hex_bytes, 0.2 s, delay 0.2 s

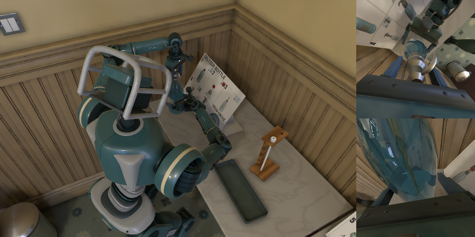R -23 1005 1119, -57 39 72, 79 0 62, 110. L -21 837 1118, 0 100 -1, -60 -1 -80, 66. Base. Camera 1863, -1 72 69, 100 1 0

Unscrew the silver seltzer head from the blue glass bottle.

80080080080080080058D800800800800800800BF8800800800
